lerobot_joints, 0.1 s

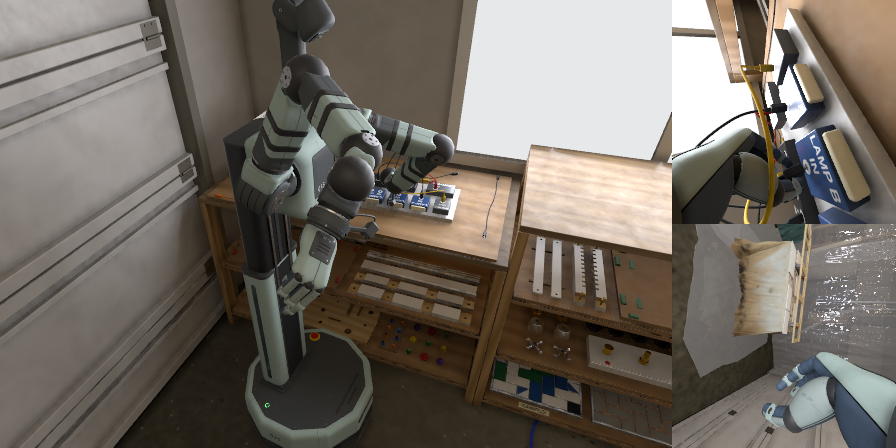R joints 158 -6 -35 99 41 -38 -17, 354 -530 527, -55 -32 -77, 51 -86 0, 11, tips 13 22 104, 13 56 105, 6 37 62, -8 34 55. L joints 82 14 -18 125 50 44 59, 156 530 82, -48 47 -74, -69 -72 -2, 8, tips 13 -24 105, 13 -54 105, 6 -36 62, -9 -34 56. Torso joints 840. Base. Camera 641 -902 996, -39 71 -58, 89 46 -3
{"right_j1.pos": 158.3, "right_j2.pos": -6.3, "right_j3.pos": -35.1, "right_j4.pos": 98.8, "right_j5.pos": 41.2, "right_j6.pos": -38.3, "right_j7.pos": -16.9, "right_grip.pos": 14, "right_thumb_x.pos": 12.8, "right_thumb_y.pos": 22.4, "right_thumb_z.pos": 104.4, "right_index_x.pos": 12.8, "right_index_y.pos": 56.0, "right_index_z.pos": 105.2, "right_middle_x.pos": 5.7, "right_middle_y.pos": 36.6, "right_middle_z.pos": 62.0, "right_ring_x.pos": -8.1, "right_ring_y.pos": 33.7, "right_ring_z.pos": 55.4, "left_j1.pos": 81.9, "left_j2.pos": 13.9, "left_j3.pos": -17.6, "left_j4.pos": 124.7, "left_j5.pos": 50.3, "left_j6.pos": 43.6, "left_j7.pos": 58.6, "left_grip.pos": 10, "left_thumb_x.pos": 12.7, "left_thumb_y.pos": -24.4, "left_thumb_z.pos": 104.5, "left_index_x.pos": 12.6, "left_index_y.pos": -53.9, "left_index_z.pos": 105.4, "left_middle_x.pos": 5.7, "left_middle_y.pos": -36.2, "left_middle_z.pos": 62.1, "left_ring_x.pos": -8.5, "left_ring_y.pos": -33.9, "left_ring_z.pos": 55.5, "t1.pos": 839.5, "forward.pos": 0.0, "left.pos": 0.0, "turn_left.pos": 0.0}

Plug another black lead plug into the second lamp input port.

{"right_j1.pos": 158.3, "right_j2.pos": -6.3, "right_j3.pos": -35.1, "right_j4.pos": 98.8, "right_j5.pos": 41.2, "right_j6.pos": -38.3, "right_j7.pos": -16.9, "right_grip.pos": 14, "right_thumb_x.pos": 12.6, "right_thumb_y.pos": 22.4, "right_thumb_z.pos": 104.4, "right_index_x.pos": 12.8, "right_index_y.pos": 55.8, "right_index_z.pos": 105.2, "right_middle_x.pos": 5.7, "right_middle_y.pos": 36.6, "right_middle_z.pos": 62.2, "right_ring_x.pos": -8.1, "right_ring_y.pos": 33.7, "right_ring_z.pos": 55.5, "left_j1.pos": 82.0, "left_j2.pos": 13.9, "left_j3.pos": -17.7, "left_j4.pos": 124.8, "left_j5.pos": 50.3, "left_j6.pos": 43.6, "left_j7.pos": 58.6, "left_grip.pos": 9, "left_thumb_x.pos": 12.7, "left_thumb_y.pos": -25.9, "left_thumb_z.pos": 104.5, "left_index_x.pos": 13.1, "left_index_y.pos": -51.8, "left_index_z.pos": 105.4, "left_middle_x.pos": 5.6, "left_middle_y.pos": -36.4, "left_middle_z.pos": 61.4, "left_ring_x.pos": -8.6, "left_ring_y.pos": -33.9, "left_ring_z.pos": 55.6, "t1.pos": 839.5, "forward.pos": 0.1, "left.pos": 0.2, "turn_left.pos": 0.0}
